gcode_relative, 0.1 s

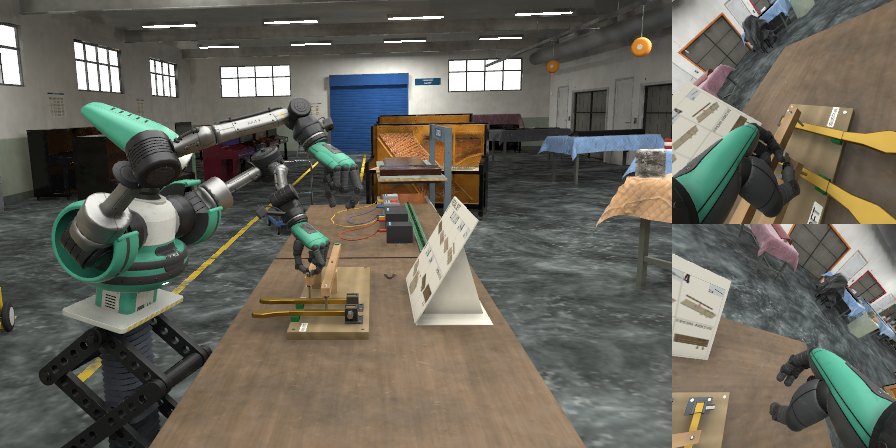R 627 -63 1180, -1 0 -100, 97 -24 -1, 31, tips 15 24 125, 24 69 125, 7 70 125, -10 40 66, -22 39 60. L 487 97 961, 0 0 -100, -92 39 0, 3, tips 23 -34 107, 18 -59 109, 6 -45 63, -10 -43 56, -22 -42 51. Base. Camera 1030 -1336 1376, -31 93 -18, 95 31 -2

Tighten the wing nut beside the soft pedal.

T1 G91 G1 X0.0 Y0.0 Z0.0 A0.0 B0.0 C0.0 S30.9
T2 G91 G1 X-0.4 Y-0.2 Z4.5 A-0.1 B0.2 C0.2 S8.9
T2 M100 (thumb) -0.9 2.3 -0.1
T2 M100 (index) -1.0 -1.7 -0.2
